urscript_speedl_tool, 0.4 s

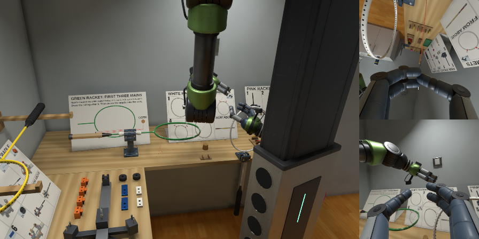R 266 448 1118, -44 -29 85, 89 0 46, 29, tips 0 -24 145, 12 22 146, -12 22 146. L 254 440 1308, 79 56 24, -33 7 94, 0, tips 0 5 128, 12 -5 130, -12 -4 130. Base. Camera 1561, 1 42 91, 100 -3 0

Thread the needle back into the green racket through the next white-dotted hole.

speedl(in_tool([0.000, 0.000, 0.000, 0.00, 0.00, 0.00]), a=5) # right
rq_move(197) # right
set_thumb([0.000, 0.000, 0.000]) # right
set_index([0.000, 0.000, 0.000]) # right
set_middle([0.000, 0.000, 0.000]) # right
speedl(in_tool([-0.027, 0.002, 0.000, 0.03, -0.01, 0.00]), a=5) # left
rq_move(255) # left
set_thumb([0.000, 0.000, 0.000]) # left
set_index([0.000, 0.000, 0.000]) # left
set_middle([0.000, 0.000, 0.000]) # left
set_base([0.000, 0.000, 0.000])
